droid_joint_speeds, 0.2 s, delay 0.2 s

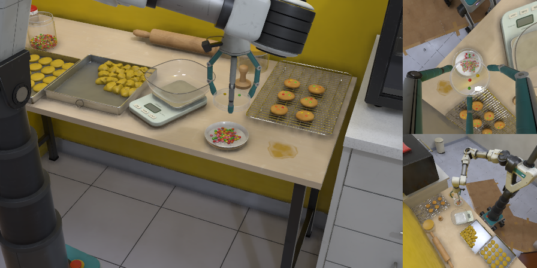R joints 54 68 -77 118 68 -79 29, 457 -366 877, 0 0 -100, 93 37 0, 98, tips 0 -55 199, 48 28 199, -49 28 200. Torso joints 460. Base. Camera -647 -821 1608, 73 36 -58, 46 -89 2

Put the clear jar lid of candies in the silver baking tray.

[0.00, -0.17, -0.02, 0.09, -0.10, -0.10, 0.04, 0.52, 0.000, 0.000, 0.000, 0.000, 0.000, 0.000, 0.000, 0.000, 0.000, 0.000, 0.000, 0.000, 0.00]
